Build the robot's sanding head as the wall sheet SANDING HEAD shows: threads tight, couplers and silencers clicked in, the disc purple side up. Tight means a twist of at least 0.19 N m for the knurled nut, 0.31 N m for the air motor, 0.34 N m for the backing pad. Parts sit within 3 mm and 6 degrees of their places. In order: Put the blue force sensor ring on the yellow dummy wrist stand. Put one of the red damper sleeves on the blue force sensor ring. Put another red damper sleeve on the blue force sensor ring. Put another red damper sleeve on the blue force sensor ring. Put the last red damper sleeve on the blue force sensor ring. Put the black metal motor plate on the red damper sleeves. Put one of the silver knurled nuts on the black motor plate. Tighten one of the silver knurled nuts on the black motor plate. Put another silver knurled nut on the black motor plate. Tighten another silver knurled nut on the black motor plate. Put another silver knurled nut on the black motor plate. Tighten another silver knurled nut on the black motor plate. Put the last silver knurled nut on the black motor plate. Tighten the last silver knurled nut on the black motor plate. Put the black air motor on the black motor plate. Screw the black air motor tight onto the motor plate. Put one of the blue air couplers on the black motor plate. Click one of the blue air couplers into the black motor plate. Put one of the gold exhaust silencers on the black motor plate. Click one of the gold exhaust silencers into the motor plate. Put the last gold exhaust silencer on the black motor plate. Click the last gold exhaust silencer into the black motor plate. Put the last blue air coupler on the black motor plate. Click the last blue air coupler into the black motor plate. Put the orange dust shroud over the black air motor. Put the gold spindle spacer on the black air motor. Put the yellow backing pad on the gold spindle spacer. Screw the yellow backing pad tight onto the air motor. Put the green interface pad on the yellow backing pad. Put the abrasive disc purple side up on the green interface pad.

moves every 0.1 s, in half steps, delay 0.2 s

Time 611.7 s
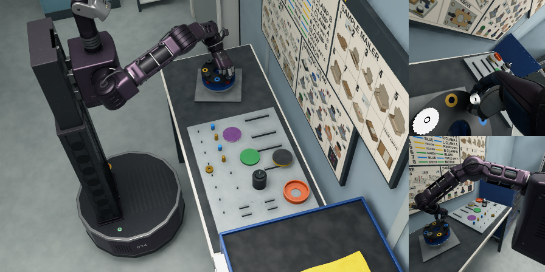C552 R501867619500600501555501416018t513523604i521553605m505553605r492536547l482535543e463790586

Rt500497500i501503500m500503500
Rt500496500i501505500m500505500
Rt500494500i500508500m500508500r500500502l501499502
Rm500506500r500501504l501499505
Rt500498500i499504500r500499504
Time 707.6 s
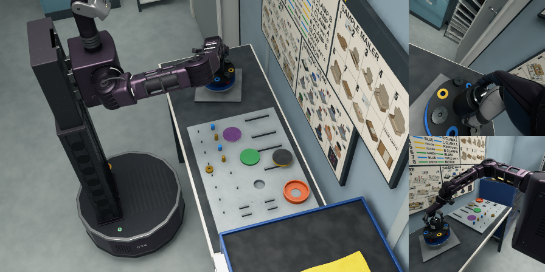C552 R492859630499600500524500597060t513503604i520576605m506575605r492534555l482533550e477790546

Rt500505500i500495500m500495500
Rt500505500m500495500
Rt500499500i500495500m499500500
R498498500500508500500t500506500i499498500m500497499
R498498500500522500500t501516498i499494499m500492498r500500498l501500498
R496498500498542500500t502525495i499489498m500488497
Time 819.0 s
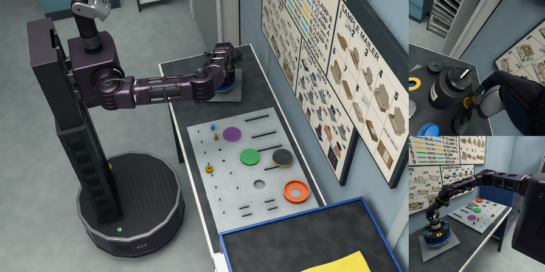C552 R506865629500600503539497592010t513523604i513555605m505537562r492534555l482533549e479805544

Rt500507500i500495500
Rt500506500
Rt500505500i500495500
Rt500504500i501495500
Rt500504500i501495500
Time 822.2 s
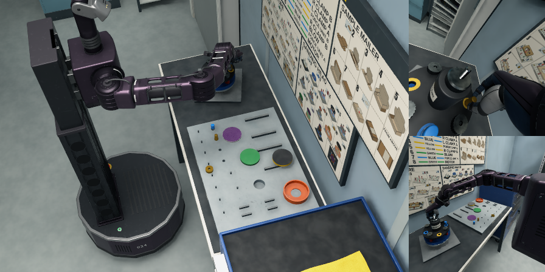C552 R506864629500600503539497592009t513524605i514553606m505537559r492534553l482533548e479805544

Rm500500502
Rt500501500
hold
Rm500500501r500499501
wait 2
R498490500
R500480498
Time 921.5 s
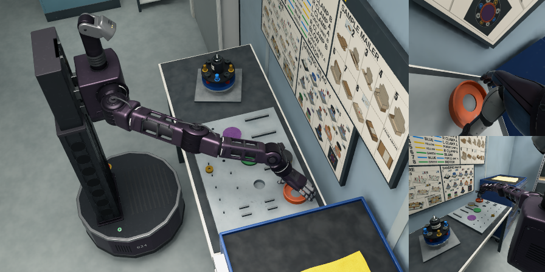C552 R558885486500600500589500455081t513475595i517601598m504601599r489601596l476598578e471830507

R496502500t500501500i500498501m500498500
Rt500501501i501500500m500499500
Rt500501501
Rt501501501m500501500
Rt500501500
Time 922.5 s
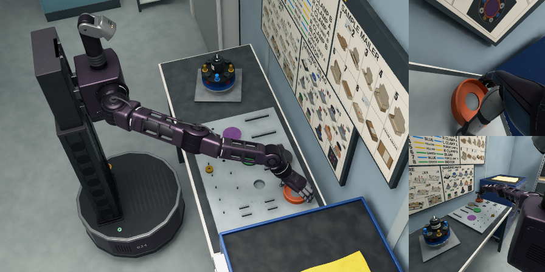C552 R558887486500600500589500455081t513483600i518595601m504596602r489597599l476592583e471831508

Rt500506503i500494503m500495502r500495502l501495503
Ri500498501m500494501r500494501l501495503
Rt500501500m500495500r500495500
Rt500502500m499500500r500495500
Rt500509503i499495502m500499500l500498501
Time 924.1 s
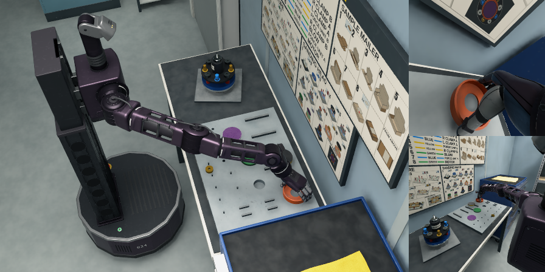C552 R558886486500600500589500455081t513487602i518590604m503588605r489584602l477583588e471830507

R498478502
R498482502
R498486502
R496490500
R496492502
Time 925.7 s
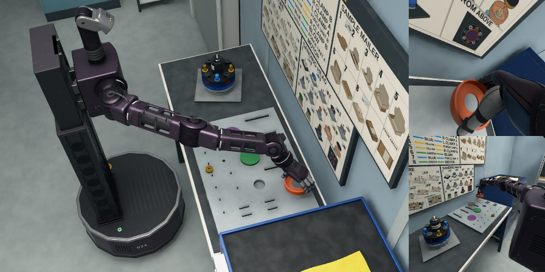C552 R558868486500600500589500455081t513487602i518590604m503588606r490584602l477583588e470816506

R498460502e502464502
R498466502e502470502
R496480502e502478504
Re502492500
hold
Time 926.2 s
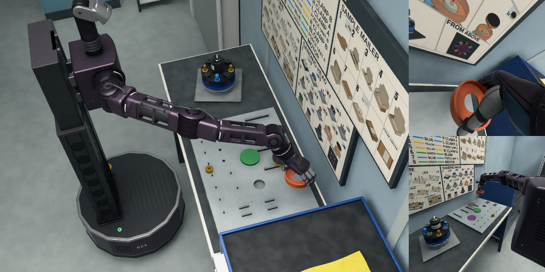C552 R558860486500600500589500455081t512486602i518590604m503588606r490584602l477583588e470808506

hold
hold
hold
R494490505
R489484511
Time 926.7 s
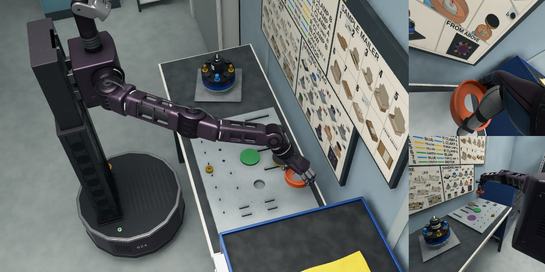C552 R558860486500600500589500455081t512486602i518590604m503588606r490584602l477583588e470807506

R480476520
R471468530
R465460539
R460456545
R462462553500496502500t500517504r500497501
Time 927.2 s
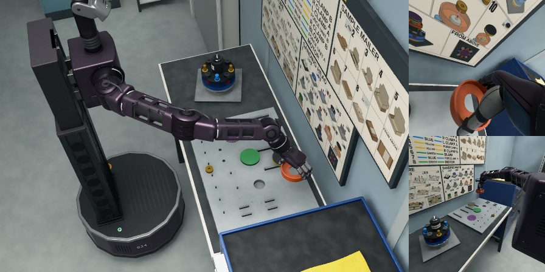C552 R553854492500600500589500455081t512487602i518590604m503588606r490584602l477583588e465800497

R467472560500492502500e479474482
R469482566500488502500e487478489
R468484568502486500500e489484491
R468484568502486500500
R468486568500486502500
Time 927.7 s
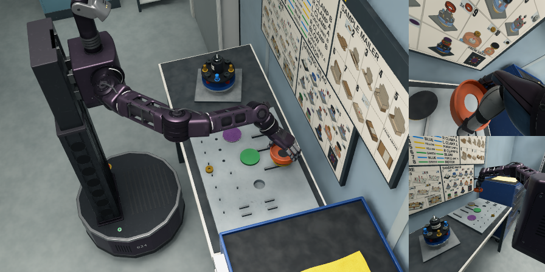C552 R545848507500600500592500462081t512487602i518590604m503588606r489584602l477583588e460793492

R470484570500486502500
R470486570500486500500
R468486568502486500500m501496500r500498500
R467486565502486500500
R469486566500486500500
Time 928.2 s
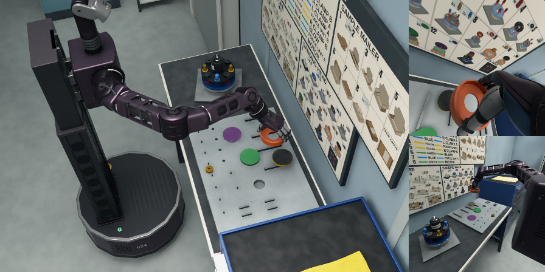C552 R538844524500600500596500473081t512487602i518590604m503588606r489584602l477583588e459791492

R471484566500488500500
R470484568500488502500
R468484568500486502500e509482517
R468486568500486500500e509482517
R468486568500486500500e509484519
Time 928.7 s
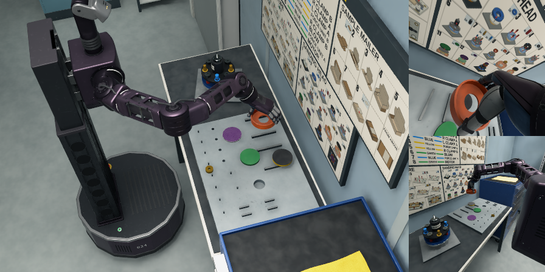C552 R531841539500600500599500483081t512487602i518590604m503588605r489584602l477583588e460789494

R468488568500486500500e510486521
R469488566500486500500
R469486566502488500500
R466488567502488500500
R466488567500486500500
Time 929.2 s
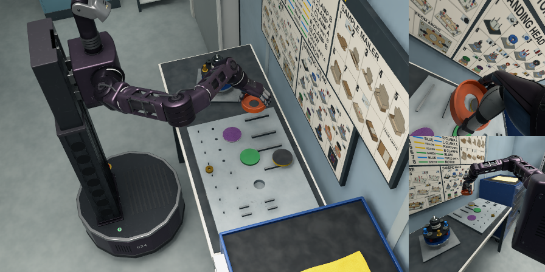C552 R523838557500600500600500496081t512487602i518590604m503588605r489584602l477583588e463784501

R468490568500486500500
R468494568500486500500
R467498565500484500500
R467500565500484500500e513486537
R467500565500484500500
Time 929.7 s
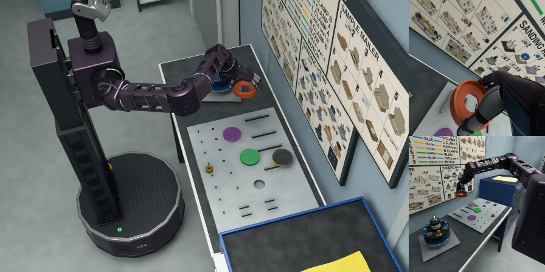C552 R516836574500600500600500509081t512487602i518590604m503588605r489584602l477583588e467781509

R466498567500486500500
R466498567500486500500
R466500567500484500500
R464498567502484500500
R464498567502484500500
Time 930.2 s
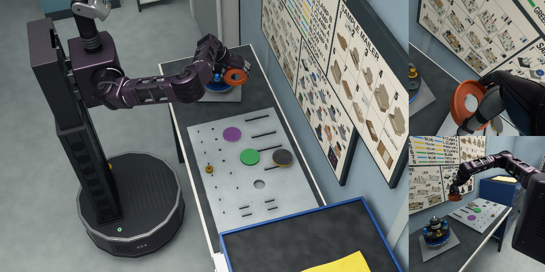C552 R508837591500600500598500522081t512487602i518590604m503588605r489584602l477583588e471779521

R464498567500484500500
R466500567500486500500e504490552
R467500565500486500500
R467498565500484500500
R467498566500484500500t501516504i500491503m500495501
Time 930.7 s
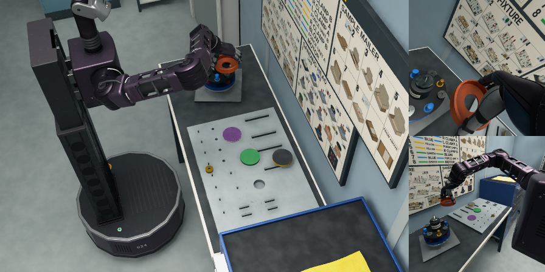C552 R500837608500600500594500535081t512487602i518590604m503588605r489584602l477583588e473777533

R470502568500488500500
R476506568500490500500
R481508565500492502500
R481510555502492502500
R487514537
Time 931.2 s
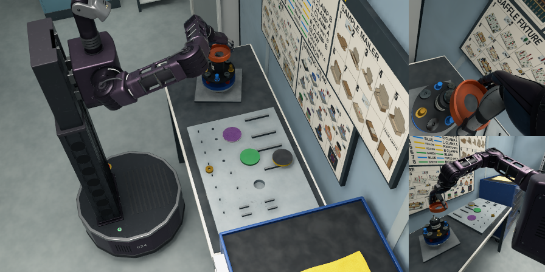C552 R493838625499600499590501545081t513487602i518589604m503588606r489584602l477583588e473778548

R492516523
R495514512
R496510504
R498506500
R498502500
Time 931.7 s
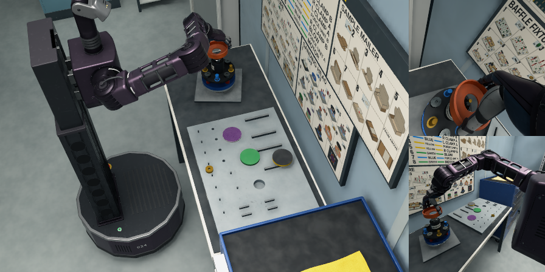C552 R492841630499600500589501546081t513487602i518589604m503588606r489584602l477583588e473781553

hold
hold
Rt499516504r500497501
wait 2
R500500500m500496500r500499500
hold
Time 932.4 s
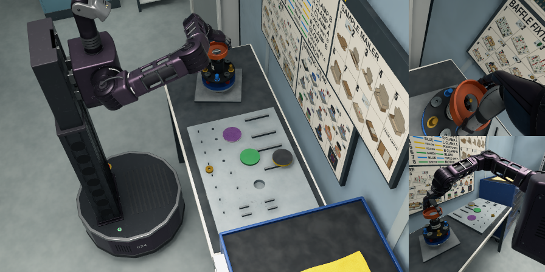C552 R492842630499600500589501546081t513487602i518589604m503587606r489583603l477583588e473781553

hold
hold
R496500500
R496504502
R498508502
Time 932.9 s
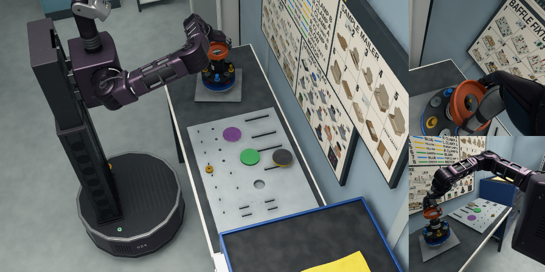C552 R492842630499600500589501546081t512487602i518589604m503587605r489584602l477583588e474781553

R498512502
R498514502502500500500
R498516502
R498516500
R498516500
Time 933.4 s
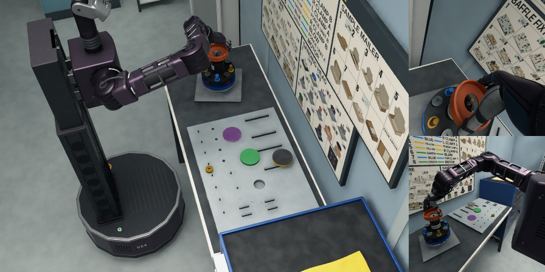C552 R492845630498600501589501546081t512487602i518589604m503587605r489584602l477583588e474783553

R498512500
R498510500
hold
R498502502
R498500502
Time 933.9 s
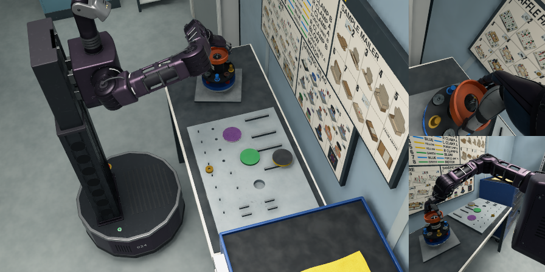C552 R492848630498600501589501546081t512487602i518589604m503587605r489584602l477583588e475785553

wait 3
R498500502
R498502502
R498504504i498492503m501496501r501498500
R498504502
R498506502
R498508502
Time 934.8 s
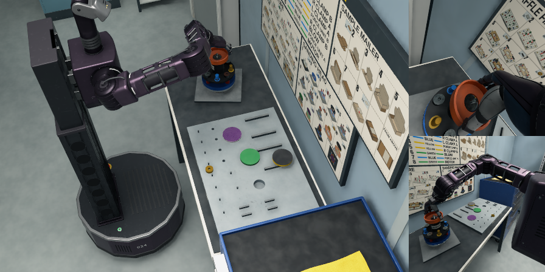C552 R492849630498600501589501546081t512487602i518589604m503587606r489584602l477583588e475786554

R498508502
R496506502
R496506502
hold
R498504500
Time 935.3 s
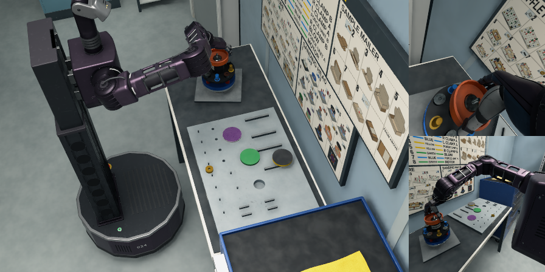C552 R492851631498600501589501546081t512486602i518589604m503587606r490583602l477583588e475787554

hold
hold
hold
Rt500508502i500496501m500498500r500499500
Rt500501500i500501500m500500501r499500500
Rt500498499i500502499m500502499r500502500l500502499
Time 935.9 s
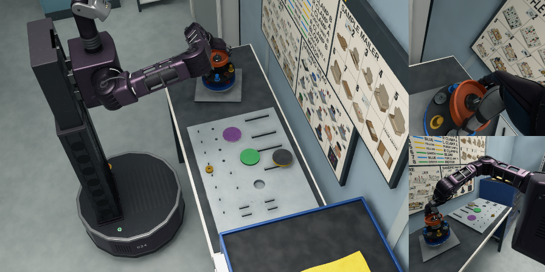C552 R492852631499600501589501546081t512486602i518589604m503587606r490584602l477583588e475787554

Rt500496498i500504498m500505498r500503500l500504498
Rt500493495i500511493m500511493r501515494l500511493
Rt499491494i500513491m500511493l500510493
Rt499495496i500513491m500508495r500511495l500507494
Rt500499499i500505496r500506497l500504497
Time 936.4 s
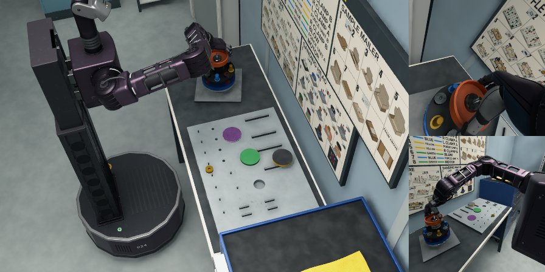C552 R492852631499600501589501546081t512481600i518592603m503593603r489589601l477589585e475787554

Rt501501500i500499500
Rl500503497
Ri500498501l499503497
hold
hold
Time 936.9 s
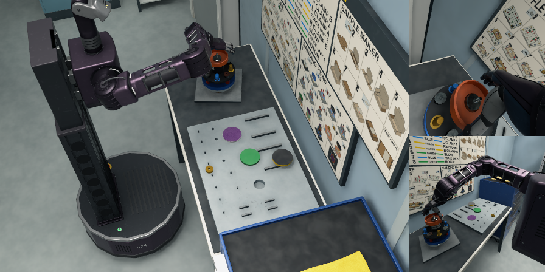C552 R492852630498600501589501546081t513478596i518601597m503601598r490602595l477596580e475787554

hold
R498490502
R498478502
R498460500
R498446494
R496448474
R496460450500502498500e494464451
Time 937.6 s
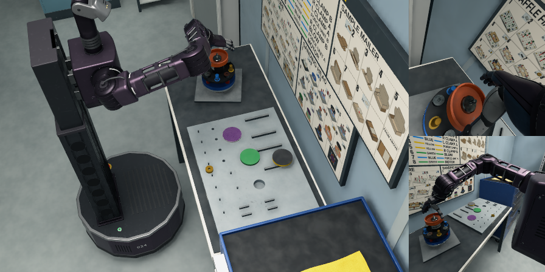C552 R492845630499600501589501546081t513478596i518601597m503601598r490602595l476596579e474783553

R494476427498504498500
R493488415498506500500l500502498
R492496407498506500500
R492502407
R489510409498504500500
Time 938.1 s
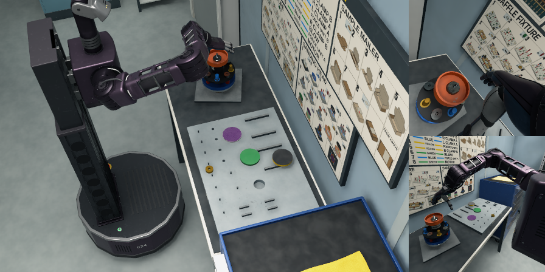C552 R491839614500600501590500544081t513478596i518601597m503601598r490602595l477597579e473778540

R487522411498508500500
R487528413498508500500
R487532415498508502500
R489532415498508502500
R489532415500508500500e470524419
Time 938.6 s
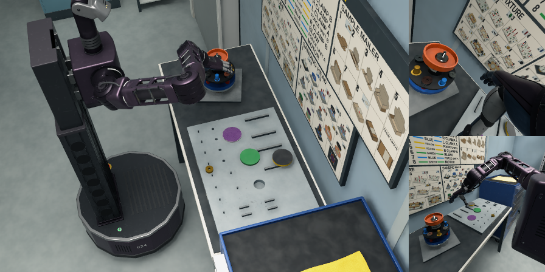C552 R489844591500600500592499539081t513478596i518601597m503601598r490602595l477597579e470780518

R487532413500508500500
R487530413498508500500
R489532413498508500500
R489534415498506500500
R487534415500506502500
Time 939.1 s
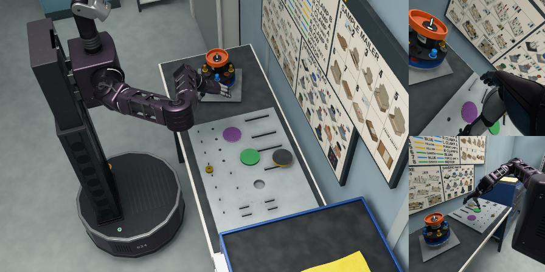C552 R486853566500600500595500532081t513478596i518601597m503601598r490602595l477598578e460790493

R487532415500508502500
R489532415500508500500e414560425
R489532415498508500500e409560434
R491532413498508500500e404550444
R491532415498508500500e401540454
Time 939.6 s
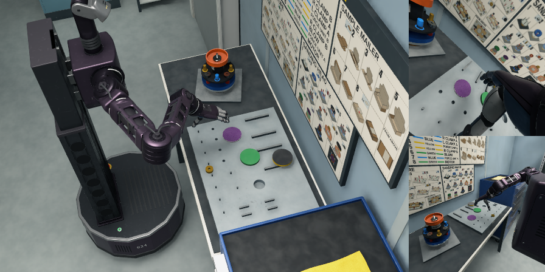C552 R483861546500600501596500526081t513478596i518601597m503601598r490602595l477598578e445800477

R493538417e405534464
R494544423500504500500e416524471
R496544431e433512483
R495542439
R498532454
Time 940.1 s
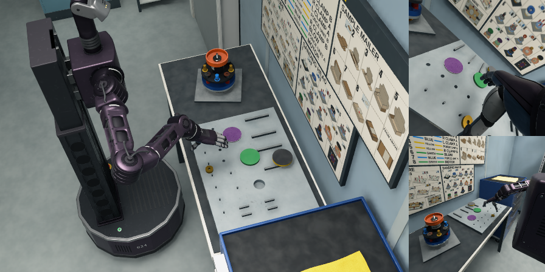C552 R481872523499600501598500521081t513478596i518601597m503601598r490602595l477598578e418811466

R499526466
R500518478
R501512488
R500506496
hold
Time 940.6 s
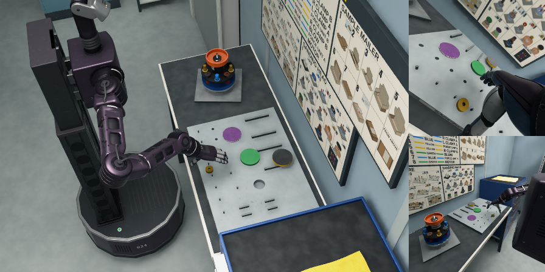C552 R480878515500600500598500521081t513478596i518601597m503601598r490602595l477598578e412811465

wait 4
R502500504
hold
R502500502
hold
hold
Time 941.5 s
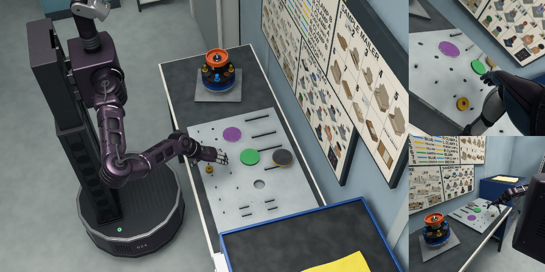C552 R480878515500600500598500521081t513478596i518601597m503601598r490602595l477598578e412811465

hold
Rt500501501i500498501m501500500r500499500
Rt501504503i501495504m501497502r499484503l500494504
Rt501508505i502491506m502493505r500447495l502466511
Rt501510506i502491506m502490506r502437472l505442496
Ri501493504m501492505r502456459l505446469
Rt500505502r502484471l503472462
Rt499502501m500498501r501498489l501494477
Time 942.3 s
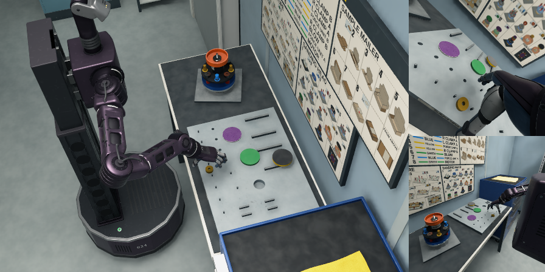C552 R481878515500600500598500521081t514486602i520592603m505593604r490540579l480548584e412811465

Rr500500498l501500494
Rt499502501i500499501m500498500r500500496l500500497
R500502502r500500496
R500504502t500505501i500495501m500495500
R500508504t500505501
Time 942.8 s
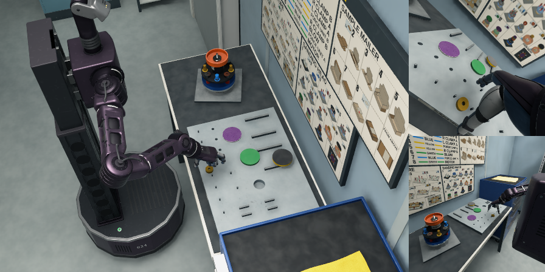C552 R481878515500600500598500521081t513490603i520588605m505589605r492534558l482532551e412811465

R500514504t500507500i500494500m500490500
R500518504m500495500
R498522504t500510500i500491500m500491500
R500522504t500506500i500496500m500496500
R500522504t500506501i500497501m500496500r500500499l501501499
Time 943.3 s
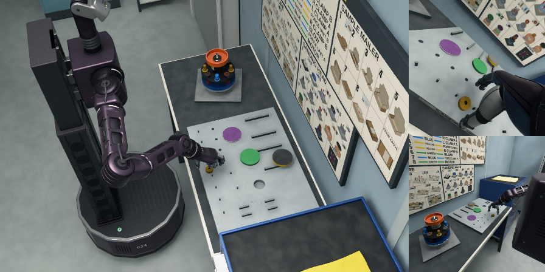C552 R481881515500600500598500521068t513499604i520580605m505580605r492534556l482532550e415811465

R500518502t500505500i500496500m500496500r500500499l501500500
R500516502i500492500m500495500r500499500
R500514502i500492500m500495500r500500501
R500510502t500504500i500496500m500495500
R500506502t500502500i500500499m500499500
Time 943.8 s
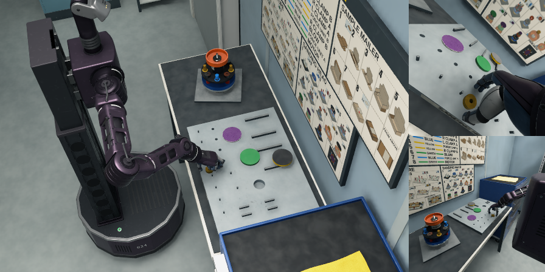C552 R481886515500600500598500521050t513508605i519570606m505572605r492533555l482532550e418811466

R500504502t500508499i500498499m500496499r500500498l500501499
Rt500502500m500498500r500500499l500501500
Rt500507499i500495500m500495499r500500499l500500499
Rt499498500i501500500m501500500r500500501l500500501
Rm500501500
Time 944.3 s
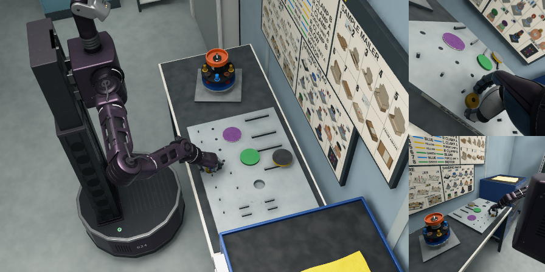C552 R481888515500600500598500521040t513514604i519566605m505567605r492534555l482533550e418811466

hold
R500500502
R500502502
Rt500505500i500495500m500495500e506494500
hold
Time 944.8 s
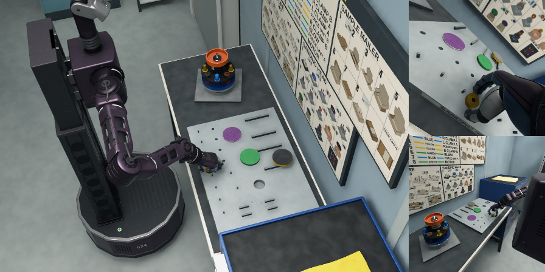C552 R481888515500600500598500521042t512512604i520566605m505567605r492534556l482533550e419811466

Rt500505500
Rt500504500i500496500m500495500
Rt500504500i500496500
Ri500496500m500496500
Rt500504500i500496500m500496500
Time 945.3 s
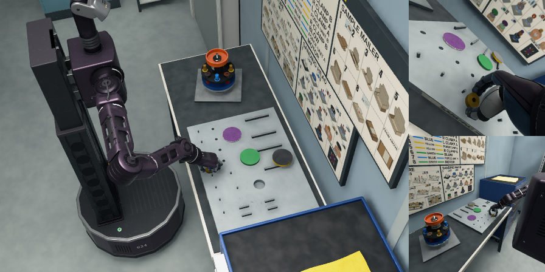C552 R481888515500600500598500521029t512518604i520559605m505559605r492534556l482533550e419810466

Rt500504500i500496500m500496500
Rt500499500i499501500m500495500
Rt501504500i499499500m500499500r500500499l500500499
Rt501509498i499497499m500498499r500500498l500500498
R498498502t501514497i499494499m500497498r500500497
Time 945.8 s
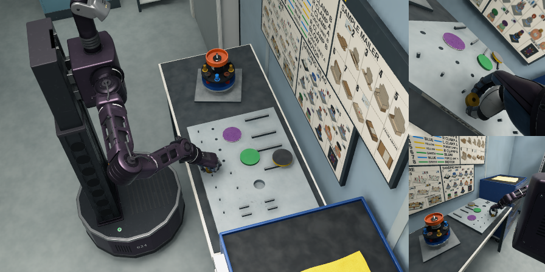C552 R481888515500600500598500521026t512518605i520557605m505555605r492534556l482533550e419810466

R500494502m500496498l501500498
R500490502i499493499m500494498r500500498l501500498
R500486502r500500498
R500484502t500508499i500495499m500496499r500500498l500500498
R500486502t500508498r500500498l500500498
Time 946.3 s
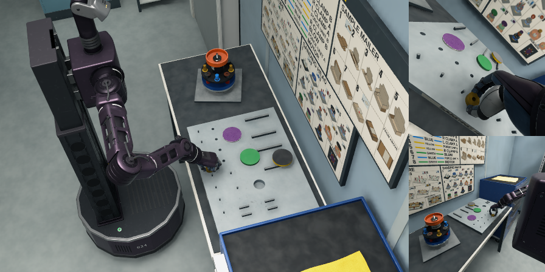C552 R480886515500600500598500521022t513521604i520556606m505555605r492534552l483533547e418810466

R500488502r500500498
R500490502r500500498l500500498
R500492502
R500494502
R500496502t501508499r500501499l500501499
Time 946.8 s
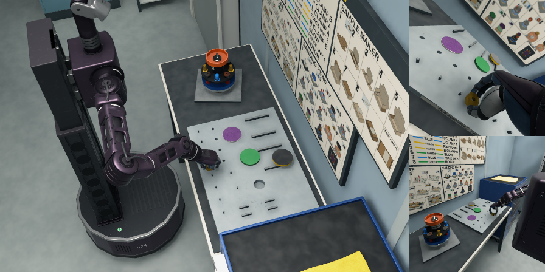C552 R480884515500600500598500521023t512521604i520556606m505555605r492533549l482533544e416810465

hold
hold
hold
R500496506r499501499l500501500
R501492512
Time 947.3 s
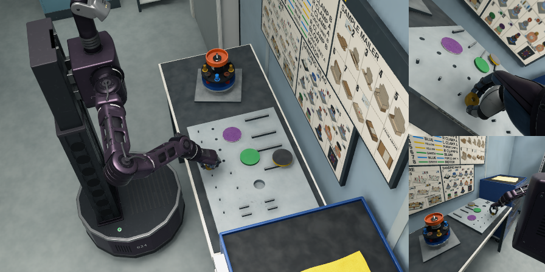C552 R480883515500600500598500521023t512521605i520556606m505555605r492534548l482534543e416810465

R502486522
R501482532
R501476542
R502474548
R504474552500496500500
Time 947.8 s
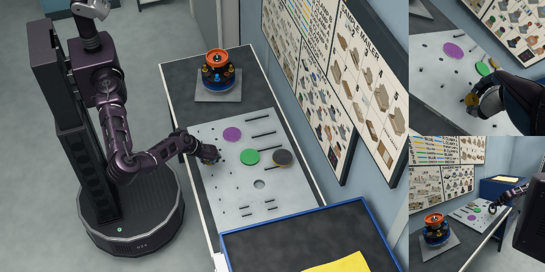C552 R481880521500600500598500521023t512521605i520556606m505555605r491535547l482535543e420810466

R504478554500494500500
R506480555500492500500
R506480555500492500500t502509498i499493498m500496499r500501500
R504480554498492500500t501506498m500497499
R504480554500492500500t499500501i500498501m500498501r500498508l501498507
